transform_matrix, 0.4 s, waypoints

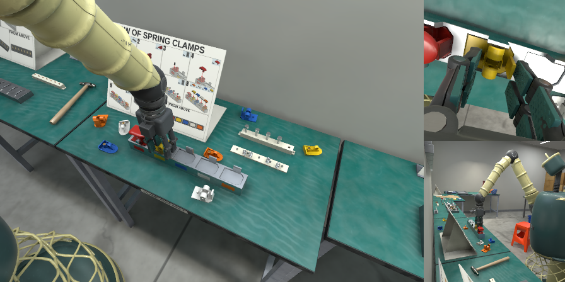R 611 -169 73, 0 -1 -100, 27 -96 0, 44. Base. Camera 377 -571 637, 48 42 -77, 67 -74 1
matrix: 0.962 0.274 -0.004 0.611 0.274 -0.962 -0.006 -0.169 -0.006 0.004 -1.000 0.073; gripper: 0.044
base: 0.000 0.000 0.000

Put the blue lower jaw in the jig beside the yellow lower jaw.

matrix: 0.963 0.268 -0.002 0.611 0.268 -0.963 -0.012 -0.169 -0.005 0.011 -1.000 0.102; gripper: 0.032
